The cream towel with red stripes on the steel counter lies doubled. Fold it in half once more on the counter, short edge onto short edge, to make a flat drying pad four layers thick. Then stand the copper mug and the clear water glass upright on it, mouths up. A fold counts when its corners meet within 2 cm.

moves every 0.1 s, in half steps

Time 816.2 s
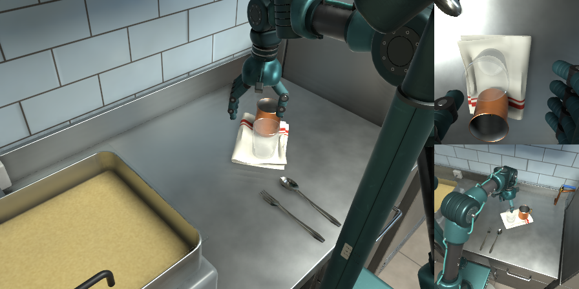C539 R529635453500600500401500516096t500441644i535555647m512556646r488556646l465556646

R401458486
R406462486
R428470489
R451480492
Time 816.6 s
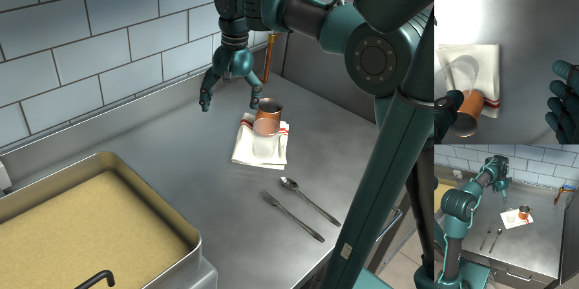C539 R513628450500600500401500516096t500441644i535556647m512556646r488556646l465556646

R476490498500502500500
R490498499
hold
hold
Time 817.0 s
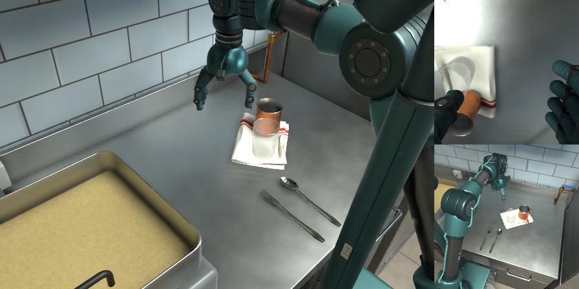C539 R511627450500600500401500517096t500441644i535556647m512556646r488556646l465556646

hold
hold
hold
hold
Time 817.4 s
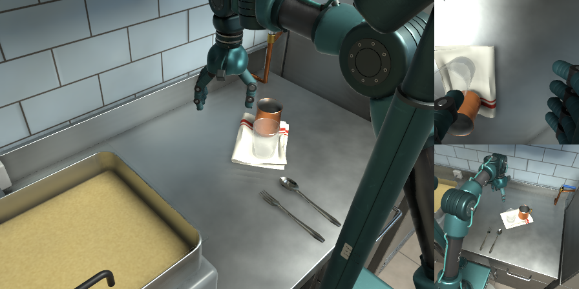C539 R511627450500600500401500517096t500441644i535556647m512556646r488556646l465556646

hold
hold
hold
hold
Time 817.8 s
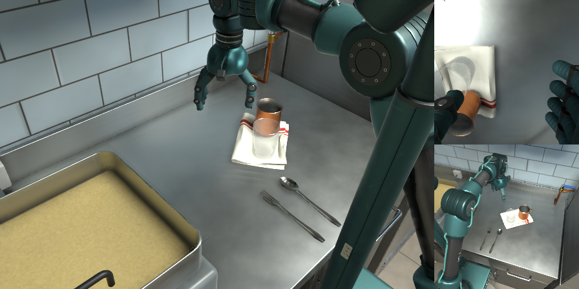C539 R511627450500600500401500517096t500441644i535556647m512556646r488556646l465556646

hold
hold
hold
hold
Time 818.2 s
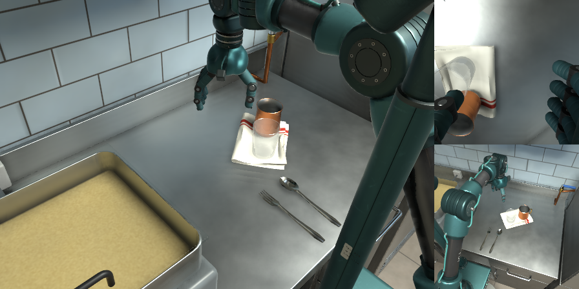C539 R511627450500600500401500517096t500441644i535556647m512556646r488556646l465556646

done
